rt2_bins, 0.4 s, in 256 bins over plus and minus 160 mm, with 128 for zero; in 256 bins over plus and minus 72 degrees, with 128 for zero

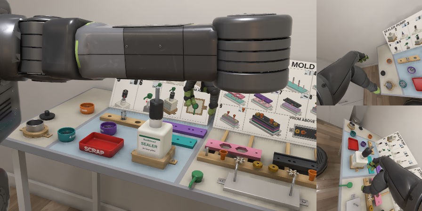R 257 -522 220, 0 0 -100, 80 59 0, 60, tips 15 9 124, 24 84 126, 6 84 125, -10 40 66, -21 39 59. L 497 -81 471, 0 0 -100, -100 0 0, 96, tips 15 12 123, 21 -106 124, 4 -106 125, -13 -107 122, -28 -104 102. Camera -523 -413 516, 93 0 -36, 2 -100 5

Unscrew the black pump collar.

0 137 138 147 128 128 104 93 128 128 128 128 128 128 128 129 128 128 128 128 128 128 128 128 128 128 128 128 128 0 128 128 128 128 128 128 128 128 128 128 128 128 128 128 128
